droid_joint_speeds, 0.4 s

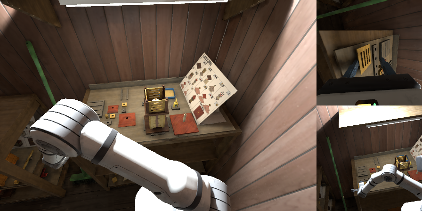R joints -68 51 97 -88 48 50, 449 526 56, 81 3 -59, 59 2 81, 65. Torso joints 530. Head -6 46. Camera 3 142 722, 69 -7 -72, -10 -100 0

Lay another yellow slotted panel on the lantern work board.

[-0.04, -0.03, 0.03, 0.03, 0.02, 0.01, 0.41, 0.000, 0.00, 0.00]
